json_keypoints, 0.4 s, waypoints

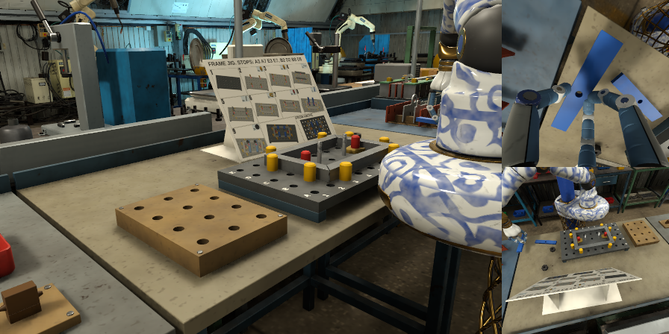R -136 -560 68, 0 0 -100, 75 66 0, 19, tips 0 -32 146, 8 8 142, -3 8 144. Base. Camera 432 638 298, 2 -96 -29, -100 -1 -2
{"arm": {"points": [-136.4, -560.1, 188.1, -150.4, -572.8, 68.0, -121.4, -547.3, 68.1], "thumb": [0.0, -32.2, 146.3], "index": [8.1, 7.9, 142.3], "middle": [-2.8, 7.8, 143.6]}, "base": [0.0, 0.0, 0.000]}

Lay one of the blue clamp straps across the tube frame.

{"arm": {"points": [-111.7, -539.5, 239.1, -120.3, -547.3, 119.1, -102.4, -531.5, 119.2], "thumb": [0.0, -8.2, 136.7], "index": [-6.9, -5.1, 130.2], "middle": [14.2, -10.1, 127.5]}}
